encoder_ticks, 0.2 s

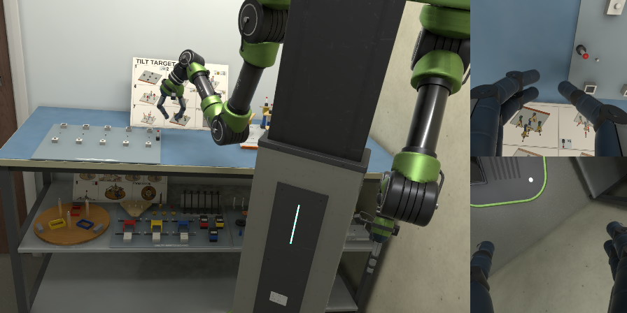R joints 0 -47 123 0 -104 0, 129 -220 758, 21 0 -98, 98 0 21, 126, tips 0 -75 146, 12 74 147, -12 74 147. L joints 53 12 110 -32 -97 -124, 331 625 957, 11 1 -99, -46 89 -4, 21, tips 0 20 145, 12 -19 147, -12 -19 147. Torso joints 653. Base. Camera -1010 -96 1509, 86 28 -42, 36 -93 12
2047,1509,3446,2048,869,2047,126,0,-75,146,12,74,147,-12,74,147,2646,2183,3296,1688,940,638,21,0,20,145,12,-19,147,-12,-19,147,653,0,0,2048

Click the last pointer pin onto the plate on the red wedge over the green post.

2047,1509,3446,2047,869,2047,126,0,-75,146,12,74,147,-12,74,147,2706,2219,3213,1687,942,598,21,0,20,145,12,-18,146,-12,-18,146,653,0,0,2048
